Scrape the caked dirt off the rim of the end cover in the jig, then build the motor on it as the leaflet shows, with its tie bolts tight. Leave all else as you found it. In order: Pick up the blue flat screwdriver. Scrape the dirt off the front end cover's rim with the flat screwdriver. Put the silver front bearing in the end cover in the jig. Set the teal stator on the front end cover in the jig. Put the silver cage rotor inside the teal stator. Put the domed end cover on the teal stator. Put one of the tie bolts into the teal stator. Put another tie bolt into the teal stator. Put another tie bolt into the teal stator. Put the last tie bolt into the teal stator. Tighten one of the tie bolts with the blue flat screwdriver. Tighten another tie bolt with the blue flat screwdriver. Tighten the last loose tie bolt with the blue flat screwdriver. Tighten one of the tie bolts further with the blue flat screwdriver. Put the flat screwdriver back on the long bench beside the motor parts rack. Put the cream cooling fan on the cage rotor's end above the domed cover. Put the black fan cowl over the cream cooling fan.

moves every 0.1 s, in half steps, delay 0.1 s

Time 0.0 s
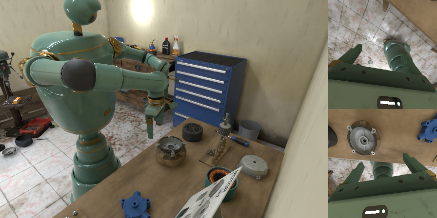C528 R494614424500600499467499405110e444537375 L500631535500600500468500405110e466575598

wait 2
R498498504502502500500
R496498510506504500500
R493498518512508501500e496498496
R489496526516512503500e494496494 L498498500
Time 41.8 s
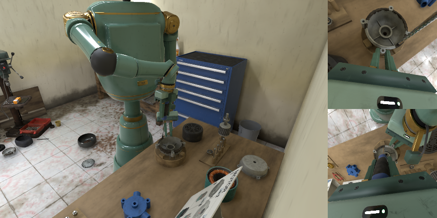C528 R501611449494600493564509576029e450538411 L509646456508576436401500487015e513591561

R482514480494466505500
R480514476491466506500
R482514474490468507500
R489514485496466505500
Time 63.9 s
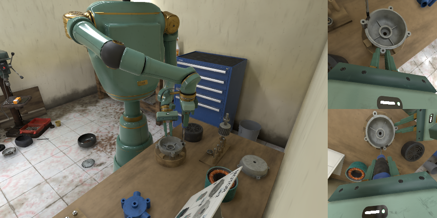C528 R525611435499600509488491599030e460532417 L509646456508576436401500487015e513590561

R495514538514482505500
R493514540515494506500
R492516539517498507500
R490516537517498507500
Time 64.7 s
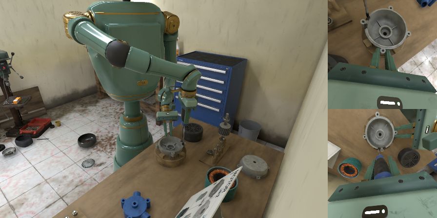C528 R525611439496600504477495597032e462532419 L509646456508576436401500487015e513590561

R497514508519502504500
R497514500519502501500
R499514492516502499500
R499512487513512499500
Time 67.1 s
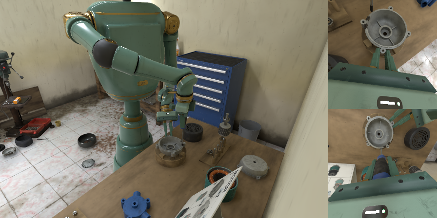C528 R522610429505599514531485594029e454530411 L509646456508576436401500487015e513591561

R496508502500514500500
R499508502
R499510502
R500512503
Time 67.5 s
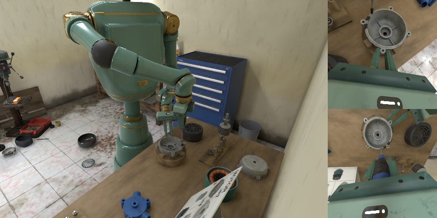C528 R522611430505599514537485592029e453530411 L509646456508576436401500487015e513591561

R501512506500498500500
R501512508500494500500
R505512514500486500500
R507512517503480500500
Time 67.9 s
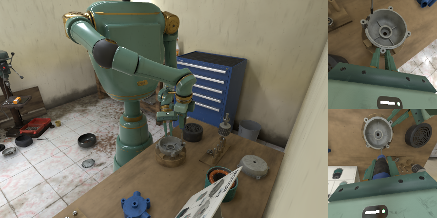C528 R523611430504599512533488594029e455530412 L509646456509576436401500487015e513591561

R508512520504476498500
R507512525507472497500
R506512526510472497500
R506514529512472497500
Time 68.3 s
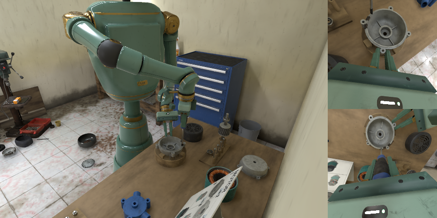C528 R524611432500600509515491599029e458531415 L509646456509576436401501487015e513591561

R505514531512470497500e503516507
R503514534512470497500
R503514534514472498500
R501514533516472499500
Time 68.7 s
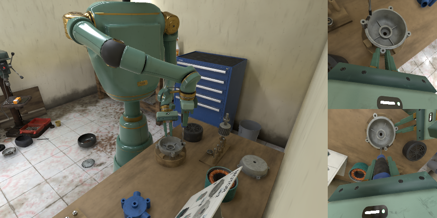C528 R525611437499599512493488599030e459532416 L509646456508576436401500487015e513591561

R497514515504472501500
R497514515502472501500
R495514516502472501500
R493514520503472500500
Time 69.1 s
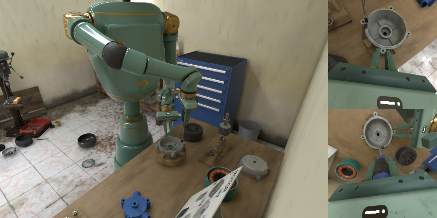C528 R525611439496599511473488596030e461533418 L509646456508576436401500487015e513591561

R492514521506474502500
R492514524508476503500
R490514527508484506500
R489514529510494507500
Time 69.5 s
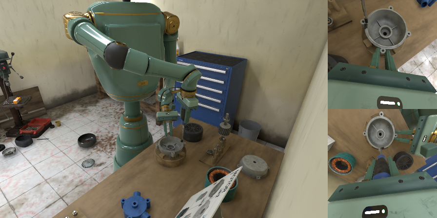C528 R525611440496600507458492590030e461533419 L509646456508576436401500487015e513591561

hold
hold
R496514502
hold
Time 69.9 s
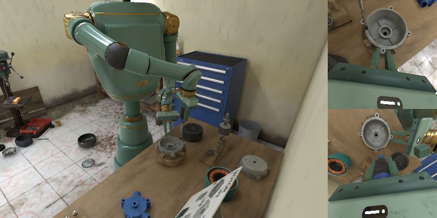C528 R524611443493599512458486590030e462534419 L509646456508576436401500487015e513591561

hold
hold
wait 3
R497510500
R498506499
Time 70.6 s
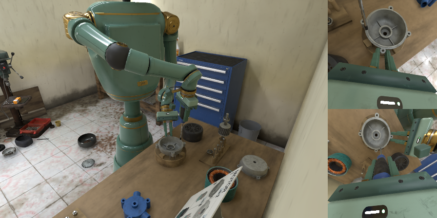C528 R524611443493599512458486590030e462534419 L509646456508576436401500487015e513591561

R498498499
R498486499 L500500500500500500514
R495462496e498470489 L500500500500500500513
R489444492e491456479
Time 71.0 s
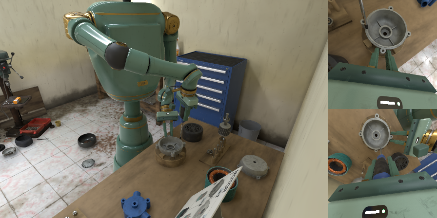C528 R524607443493599512458486590030e461531418 L509646456508576436401500487028e513591561

R472436477499510502500
R457440467499524502500 L499496502
R459452468499540502500 L497480510
R468464472499554502500 L497460525
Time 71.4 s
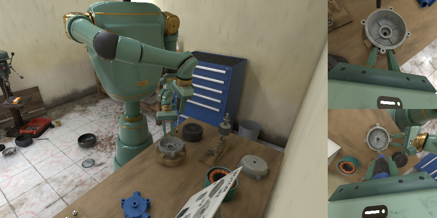C528 R517595437495599512475487596029e453521409 L509644457508576436401500487028e513590562

R470468473499562502500 L496442536
R469470475499558502500e462458475 L493436540e505486541
R479480485499536502500 L495458524e538488520
L497486508e572490493
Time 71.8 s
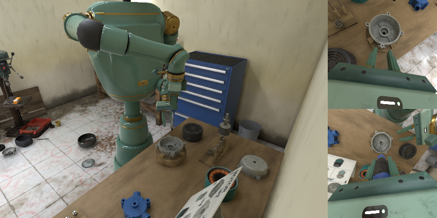C528 R510589432499599512513488598029e446513404 L507633464508576436401500487028e517588569

R501500498 Le585490478
Le584486472
Le582482465
Le577480462
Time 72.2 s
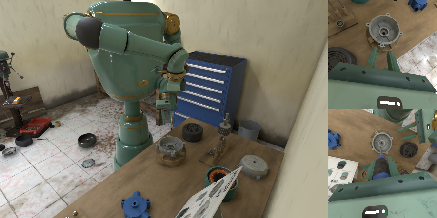C528 R511589432499599512514488598029e446513404 L508633464509576436401500487028e534585563

Le572478458
Le566476456
Le561472453
Le556470449
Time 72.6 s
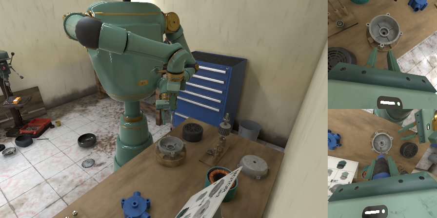C528 R511589432499599512514488598029e446513404 L508633464509576436401501487028e549580553

R490492493500512500500 L506496499502498501514e544474456
R475478480497538500500 L516488495505494504500e529482474
R462466467497556500500 L529474487510488507500
R454460462499562502500 L546456481517482510500
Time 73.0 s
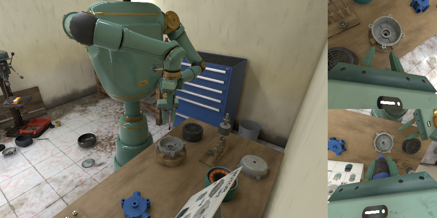C528 R506585428502599511538489592029e440508402 L511630463510579439402498482042e556575547

R453460459499562502500 L558446478521478512500
R453460456498562503500 L563442474521474512500
R453460459498562503500 L565442475523474512500e527474456
R452460458496562502500 L565440475523474512500
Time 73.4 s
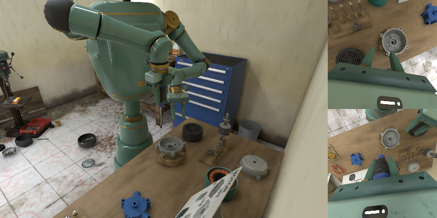C528 R496576419506600508576491564029e427498398 L525618457512588455407494463042e561570540

R452460458497562500500e444448502 L563440474523474512500
R451460459499562502500e445452505 L563440474522474514500
R452460460499562504500 L562438476521472512500
R452458460499562504500 L563438474523472512500e531442443
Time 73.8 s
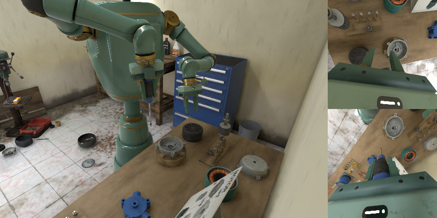C528 R485568410507600503597492522029e414489399 L539604452510595472417493444042e567562529

R452458460500562503500 L563438474523474512500e531434443
R449460461502562504500 L562436476522474511500
R448460460502562504500e447484508 L559438476521474512500
R449462461502562504500e448498504 L554444477521476512500
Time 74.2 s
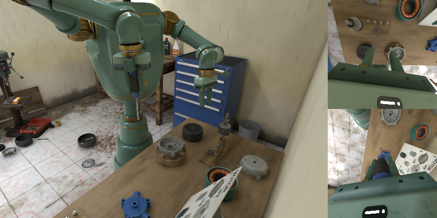C528 R474559401506600501597494475029e402483401 L552591446505599490431496428042e573548518

R451462459502562504500e450504504 L542454483516482509500
R449458458501564506500e449506505 L528470488511488505500
R449458461499562504500e457500508 L514484495505494504500
R451456462500562503500e459500509
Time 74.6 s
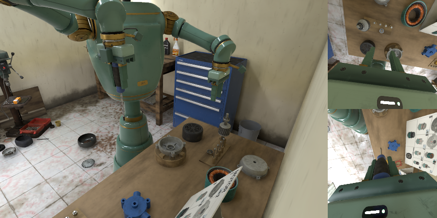C528 R464550393504600499574496433029e391484403 L559584443500600500438500421042e573540513

R451456462502564504500e463500510
R451460459502562504500e469502509
R452462460502560504500e471502509
R457462464500556503500e475504507
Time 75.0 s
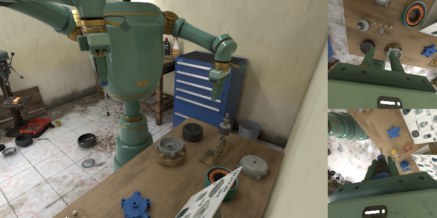C528 R453541384502600500535499406029e383484405 L559583443500600499438499421042e574540513

R464468471499546504500e483500507
R474480481500530503500
R485490489500516503500
hold
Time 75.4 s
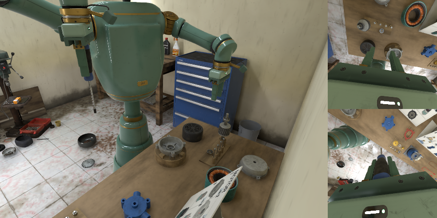C528 R447537380500600500511500401029e380484406 L559583443500600499438499421042e574541513

R500498500500502500500
hold
hold
hold
hold
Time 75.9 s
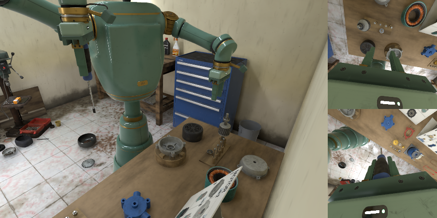C528 R447537379500600500510500401029e380484406 L559583443500600499438499421042e574541513

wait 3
R499500502 L500500500
R499508502e500514497 L500508500e506494499
R500518500e499530494 L500518500e510494500
R500528500e500542493 L502528501e512504501
R500538500e499550492 L500538500e510514500
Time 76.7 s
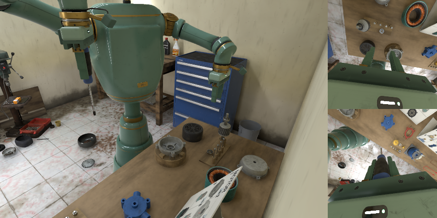C528 R447541379500600500510500401029e380490405 L559587443500600499438500421042e575540513

R500546500e499556492 L499546502e508522499
R500546500e499552492 L500546500e508526499
R499544502e499550494 L502544501e507528497
R500536500e499546494 L500536500500500500500e507528497
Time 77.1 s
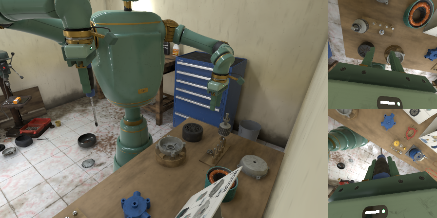C528 R447551379500600500510500401029e379502404 L559598443500600499438500421042e577546513

R500534500e502544494 L499534502e507528497
R499536502e501544496 L499536502e507528497
R499538502e501544496 L499538502e507530497
R500538500e502544494 L500540500e507532497
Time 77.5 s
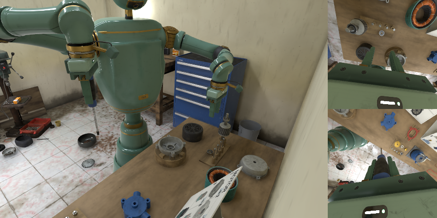C528 R447560379500600500510500401029e379512402 L559606443500600500438500421042e579553512

R500538500502500501500e502544494 L502538501e508532496
R499538502e500546493 L500538503e508532496
R499538502e499546494 L499538502e508532496
R499538502e499546494 L500538500e508532496
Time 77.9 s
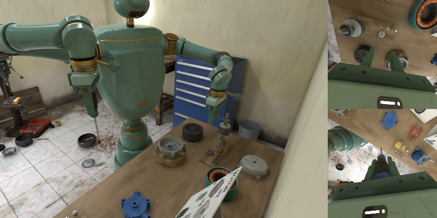C528 R447569379500600500510500401029e379522401 L559615443500600500438500421042e581560512

R500538500e500548493 L499540502e508534496
R502538501e500548493 L500538500e508532496
R500536503e499544494 L500536500e509530494
R499540502e497548493 L499540502e509534494
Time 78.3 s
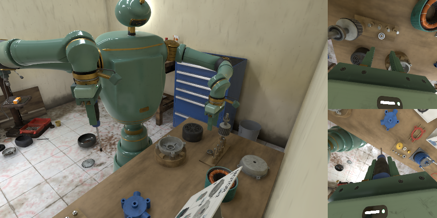C528 R448577379500600500510500401029e379532399 L559624443500600500438500421042e582567511

R499540502e499550492 L499540502e509534494
R500538500e499548492 L500538500e509530494
R499536502e497548493 L499536502e509528494
R499532502e497546493 L499532502e511526495
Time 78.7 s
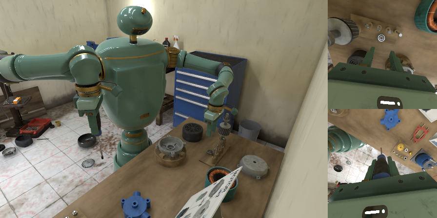C528 R447586379500600500510500401029e378543398 L559633443500600500438500421042e585574510

R499522502e499540494 L499522502e511520495
R499510502e500526497 Le507506497
R499500502498500499500
R499498504
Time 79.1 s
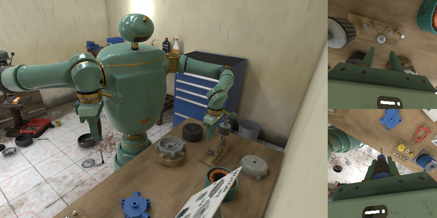C528 R447589379500600500510500401029e378549397 L559635443500600499438500421042e586576510

hold
hold
hold
hold
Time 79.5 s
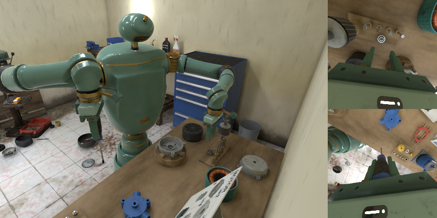C528 R447589379500600500510500401029e378549397 L559636443500600500438500421042e586576510

hold
hold
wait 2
Le501490498
Le502472497
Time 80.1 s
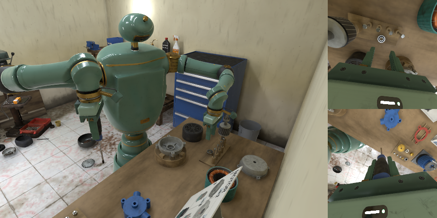C528 R447589379500600500510500401029e378549397 L559636443500600500438500421042e586575510

Le500458493
Le499452492
Le497452490
Le496454492
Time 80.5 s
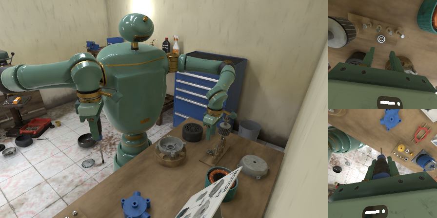C528 R447589379500600500510499401029e378549397 L559636443500600500438500421042e586565508

hold
hold
hold
hold
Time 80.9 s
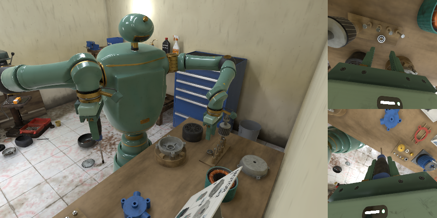C528 R447589379500600500510499401029e378549397 L559636443500600500438500421042e586562507

Le496484495
Le493464493
Le491460491
Le488458486
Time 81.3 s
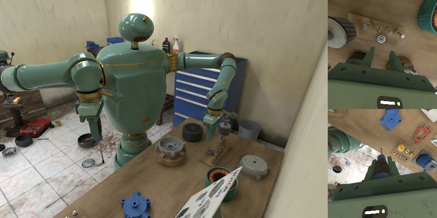C528 R447589379500600500510500401029e378549397 L559636443500600499438500421042e584556506

Le490466490
hold
hold
hold
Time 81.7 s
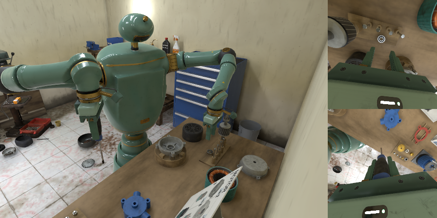C528 R447589379500600500510499401029e378549397 L559636443500600500438500421042e583552505

hold
L504530501
L508562503
L509582501
L509588501
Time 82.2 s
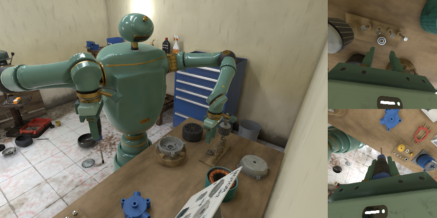C528 R447589379500600500510499401029e378549397 L560645443500600500438500421042e584559503

L506576502498500499500
L503554500
L501528498
L500508500
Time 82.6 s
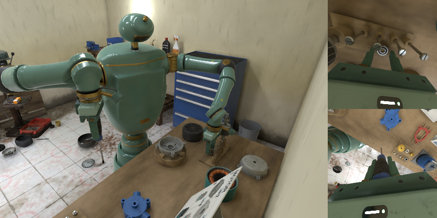C528 R447589379500600500510499401029e378549397 L561660443500600500438500421042e583567500

hold
L500498503500500500460
L500498503500500500460
L500500500500500500469
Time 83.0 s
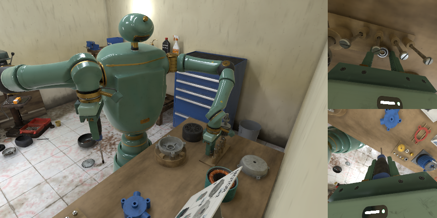C528 R447589379500600500510499401029e378549397 L561660443500600500438500421031e583567501

hold
hold
hold
L499472502
L499444502
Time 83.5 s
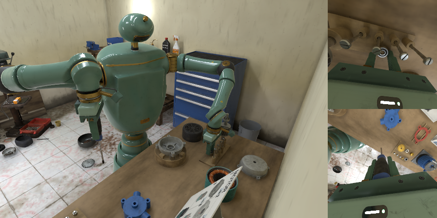C528 R447589379500600500510500401029e378549397 L561658443500600499438500421031e583566501

L496422499
L484412498
L451432496501506498500e486450485
L419460493501512498500e477464464
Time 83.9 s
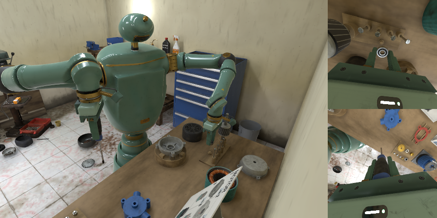C528 R447589380500600500510499401029e378549397 L556641443501600499437500422031e583555502

L403480491500514500500e471476452
L398490490502516501500
L397496492502516501500
L395498491499516502500
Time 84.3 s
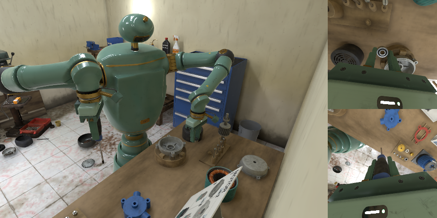C528 R447589379500600500510500401029e378549397 L534639441501600500428501430031e575551490

L400498492499516502500
L404498492499514502500
L423498494500510500500
L449498495500508500500
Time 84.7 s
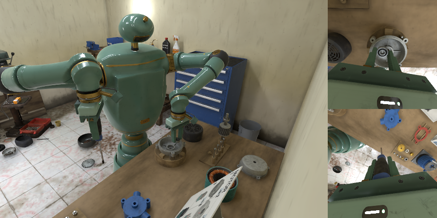C528 R447589379500600500510500401029e378549397 L514639439501600500422501438031e564550478

L474498498
L493498500
hold
hold
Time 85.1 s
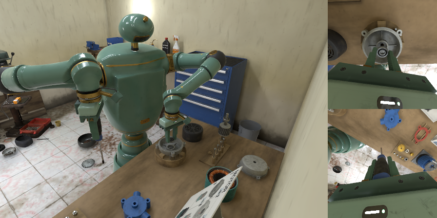C528 R447589379500600500510500401029e378549397 L511638438501600499420500439031e562550476

hold
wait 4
L498516503
L498532503
L499534502
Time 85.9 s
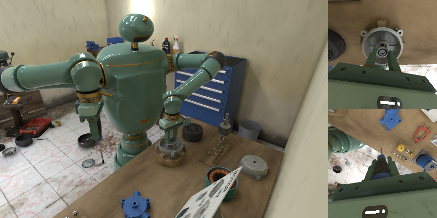C528 R447589379500600500510499401029e378549397 L511642439501600500420500439031e562552475

L499528502
L498516503
L499504502
hold
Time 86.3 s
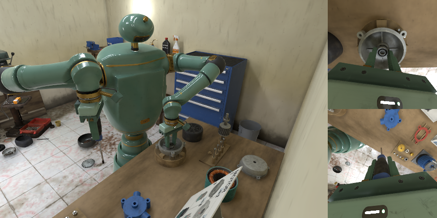C528 R447589379500600500510499401029e378549397 L510646439501600499420500439031e562555475

hold
L500500500
L499504502
L499506502
L499508502500500503500
L500508500
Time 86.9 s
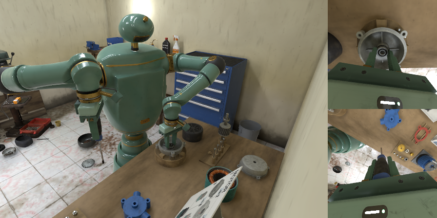C528 R447589379500600500510500401029e378549397 L510647439501600499420500439031e562557474

L502508501500500500500
L499498502
hold
hold
